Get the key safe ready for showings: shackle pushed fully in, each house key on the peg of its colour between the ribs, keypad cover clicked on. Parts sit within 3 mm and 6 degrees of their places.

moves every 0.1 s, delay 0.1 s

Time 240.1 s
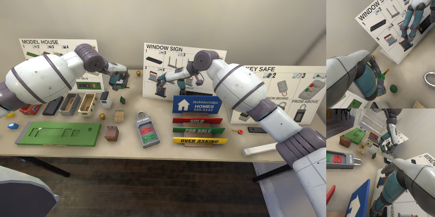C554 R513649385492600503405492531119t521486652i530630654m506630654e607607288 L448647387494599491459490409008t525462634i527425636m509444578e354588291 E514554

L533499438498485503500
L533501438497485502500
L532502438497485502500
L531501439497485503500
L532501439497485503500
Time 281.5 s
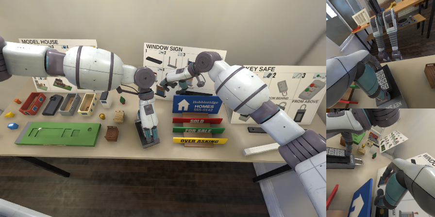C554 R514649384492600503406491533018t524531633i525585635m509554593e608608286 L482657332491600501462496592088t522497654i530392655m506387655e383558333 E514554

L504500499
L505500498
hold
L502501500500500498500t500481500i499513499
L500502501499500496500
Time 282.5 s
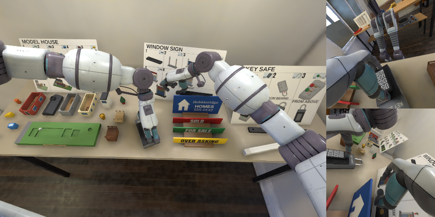C554 R514649384492600503406491533018t524531633i525585635m509554593e608608286 L483658331497600499462500593088t523498654i530392655m506387655e381560332 E514554

L501500500500500499500
hold
hold
L500501500
L500503500
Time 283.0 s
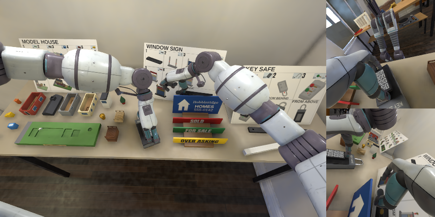C554 R514649384492600503406491533018t524531633i525585635m509554593e608608286 L483658331498600499462500593088t523498654i530392655m506387655e381561331 E514554

L499503500
L499502500t498481500
L499502500501499500500
L499502500
L499502500500500500500t500482501
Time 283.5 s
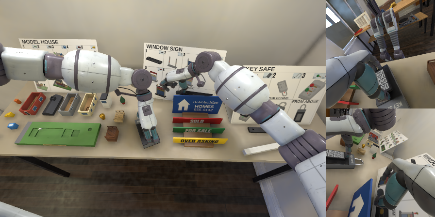C554 R514649384492600503406491533018t524531633i525585635m509554593e608608286 L483659331498600499462500592088t522498654i530392655m506387655e380561331 E514554

R500500500 L499501500
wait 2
Lt501491501i500507500m500503500
L500499501t500500499i501500500m501500500
L499498503t500501500i500499500m500499500
L497496505
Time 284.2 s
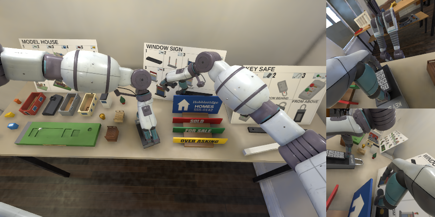C554 R514649384492600503406491533018t524531633i525585635m509554593e608608286 L483659331498600499462500592090t521499654i530391655m506387655e380561331 E514554

L498496505
Lt500502500i500497500m500499500
Li500496500m500497500
L500500500t500501500i500496500
Lt500499500i500504500m500504500
Lt500498500i500504500
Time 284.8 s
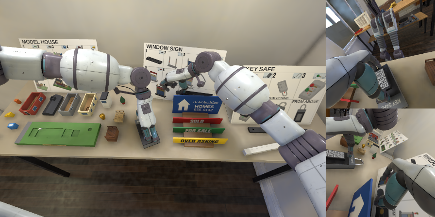C554 R514649384492600503406491533018t524531633i525585635m509554593e608608286 L482658333498600499462500592095t521500654i530387655m506383655e379560331 E514554

Li500504500m500505500
Lt500498500i500499500m500505500
Lm500505500
Lt500498500m500505500
Lm500499500
Lm500499500
Lt500498500
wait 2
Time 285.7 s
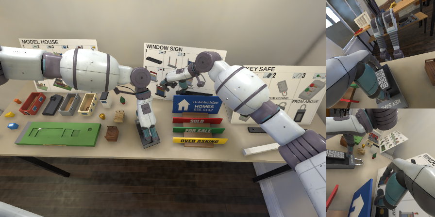C554 R514649384492600503406491533018t524531633i525585635m509554593e608608286 L482658333498600499462500592085t521495654i530389655m506389655e379560331 E514554

Lt500499500
Lt500498500
hold
hold
Lt500498500
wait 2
Li500502500m500501500
Lt500491500i500507500m500504499
Lt501483499i500512500m500507499
Lt501482499i500512500m500507499
Lt501481499i500514500m500509500
L500501500t501481499
L500503500500500501500e503498502
L499506501e504499503
L499508501
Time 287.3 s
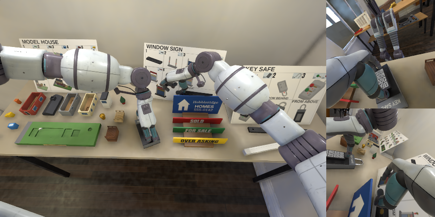C554 R514649384492600503406491533018t524531633i525585635m509554593e608608286 L482659333498600499462500593079t522491654i530392655m506391655e380560332 E514554

L499511501
L499513501
L499514501
L499515501
L498515501
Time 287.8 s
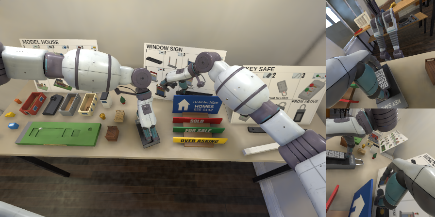C554 R514649384492600503406491533018t524531633i525585635m509554593e608608286 L482659333498600499462500593079t522492653i530393655m506392654e381561332 E514554

hold
L498513501
L498509501
L499505502
L499501502
L499498501
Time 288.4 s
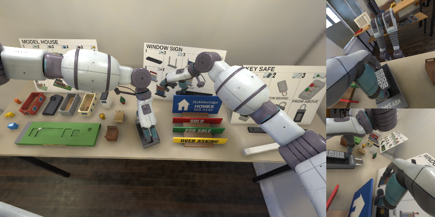C554 R514649384492600503406491533018t524531633i525585635m509554593e608608286 L482659333498600499462500593079t522491653i530393655m506392654e380560331 E514554

L499495501
L500493501
L500491501500500500500
L500494501
L500498500
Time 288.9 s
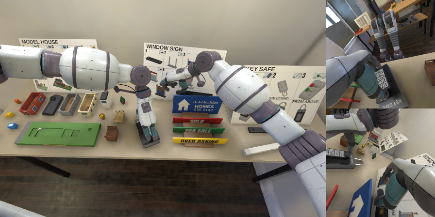C554 R514648384492600503406491533018t524531633i525585635m509554593e608608286 L482656333498600499462500592079t522491654i530393655m506392655e380560331 E514554

hold
hold
hold
L500495499500500499500
L499491499500501498500e496494498
L498492499
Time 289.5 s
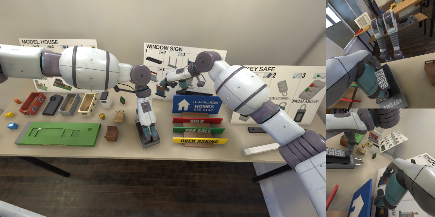C554 R514648384492600503406491533018t524531633i525585635m509554593e608608286 L482655333498600499462500593079t521491654i530393655m506392655e379558330 E514554

L498496499
L500502500501500503500
L501505501502499506500
L502507500501500506500
L501506499500500504500
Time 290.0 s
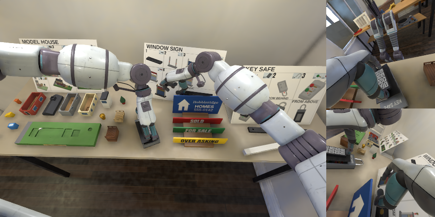C554 R514649384492600503406491533018t524531633i525585635m509554593e608608286 L482654333496600501463498593079t521491654i530393655m506392655e380558331 E514554

L500505500
L500504500
L501503499
L502501498
L504500498
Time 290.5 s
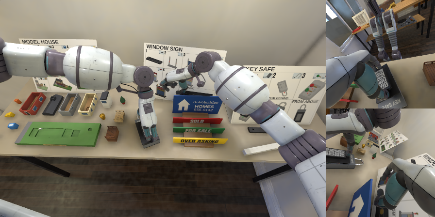C554 R514649384492600503406491533018t524531633i525585635m509554593e608608286 L482657333492600501463496593079t521491654i530393655m506392655e382559333 E514554

L504500499
L503501499500500499500
L501501499500500497500
L500501499499500496500
L499502499499500496500
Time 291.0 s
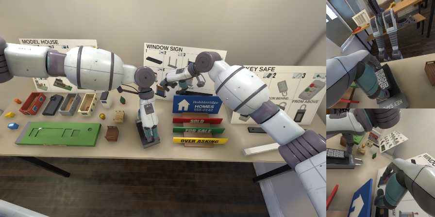C554 R514649384492600503406491533018t524531633i525585635m509554593e608608286 L483657333493600501463497593079t522492654i531393655m506392655e382559333 E514554

L498503500499500496500
L498503500499500496500
L499503500
L499502500
hold
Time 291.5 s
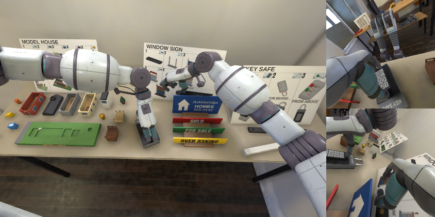C554 R514649384492600503406491533018t524531633i525585635m509554593e608608286 L482658333500600499463501593079t522492654i530393655m506393655e379561330 E514554

L499501500
Le501497501
hold
hold
hold
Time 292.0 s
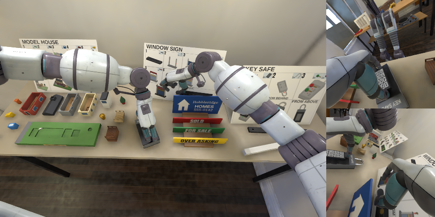C554 R514649384492600503406491533018t524531633i525585635m509554593e608608286 L482659333500600499463501593079t522492654i530393655m506393655e379560331 E514554

L499504500
L499506500
L499509500
L499511499
L499514500
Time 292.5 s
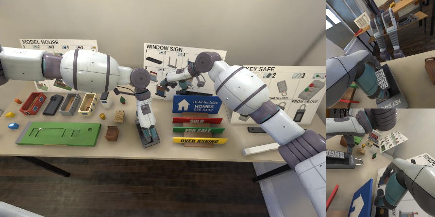C554 R514649384492600503406491533018t524531633i525585635m509554593e608608286 L482659333500600499463501593079t522492653i530393655m506393655e379561331 E514554

L499516500
L499518501
L498519501
hold
L498518501
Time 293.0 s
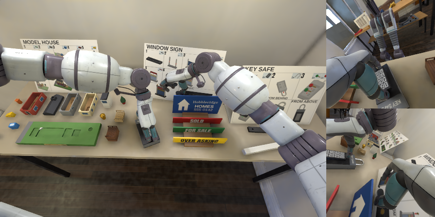C554 R514649384492600503406491533018t524531633i525585635m509554593e608609287 L482660334500600499463501593079t522493653i530394655m506393654e380561332 E514554

L498514501
L498509501
L498504501
L499500501
L500496501
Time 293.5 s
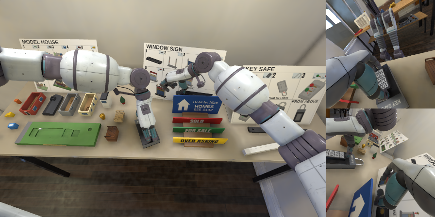C554 R514649384492600503406491533018t524531633i525585635m509554593e608608286 L482659333500600499463501593079t521492653i530394655m506393655e379561330 E514554

L500494501e501493502
L500492500e500493501
L500491500
L500493499
hold
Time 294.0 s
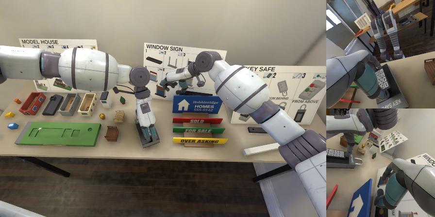C554 R514648384492600503406491533018t524531633i525585635m509554593e608608286 L482657333500600499463501593079t522492654i530393655m506392655e379560330 E514554

hold
hold
L500500500
L499503500
L499504499
L500503499
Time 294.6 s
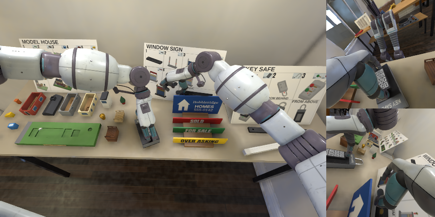C554 R514649384492600503406491533018t524531633i525585635m509554593e608608286 L482658333500600498463502593079t522492654i530393655m506392655e379560330 E514554

L500502500
L500503500t500485500i499510500m500506499
Lt500495500i500503500m500502500
Lt500501500i500499500m500499500
hold
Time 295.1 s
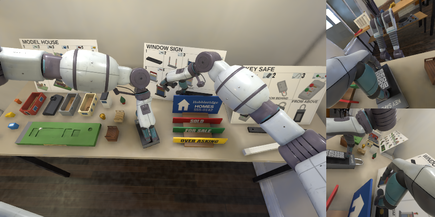C554 R514649384492600503406491533018t524531633i525585635m509554593e608608286 L482659333500600499463501593080t522492654i530392655m506392655e379561331 E514554

Lt500501500m500499500
Lt500501500i500499500m500499500
Lt500503500i500497500m500497500
Lt500507500i500493500m500493500
Lt500509500i500490500m500488500
Lt500508500m500487500
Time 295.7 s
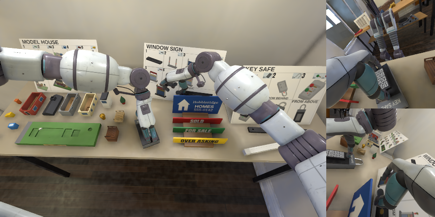C554 R514649384492600503406491533018t524531633i525585635m509554593e608608286 L482659333500600499463501593096t522500654i530384655m506385655e379561330 E514554

Lm500489499
Lm500497500
L500499500m500503500
L499490499
L498479498m500503500
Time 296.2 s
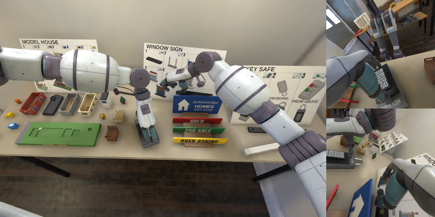C554 R514649384492600503406491533018t524531633i525585635m509554593e608608286 L482659333500600499463501593106t522505654i530380655m506377655e379561330 E514554

L495465494e488482495
L490456490e482477491
L483451484e476475485
L479453480
L480462482
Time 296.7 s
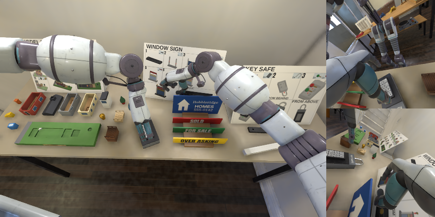C554 R514649384492600503406491533018t524531633i525585635m509554593e608608286 L476639328500600500463500593105t522505654i530380655m506379655e371552326 E514554

L486473487
L493486494
L498496498
hold
L500500500
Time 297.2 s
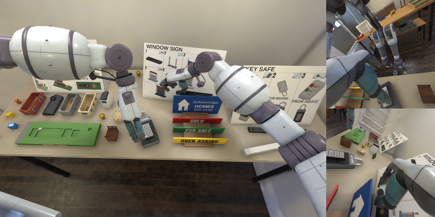C554 R514649384492600503406491533018t524531633i525585635m509554593e608608286 L472629323500600499463501593105t522505654i530380655m506379655e363547320 E514554

hold
hold
hold
hold
hold
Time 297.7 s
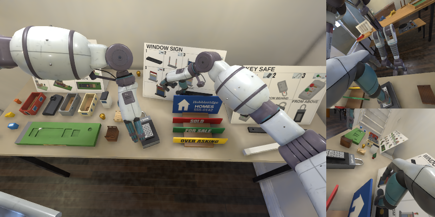C554 R514649384492600503406491533018t524531633i525585635m509554593e608608286 L472629323500600499463501593105t522505654i530380655m506379655e364547320 E514554

hold
hold
hold
hold
hold
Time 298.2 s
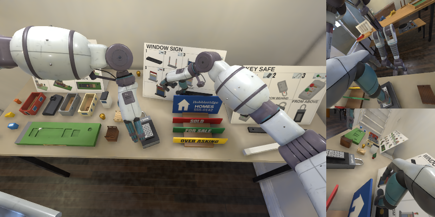C554 R514649384492600503406491533018t524531633i525585635m509554593e608608286 L472629323500600499463501593105t522505654i530380655m506379655e364547320 E514554

done
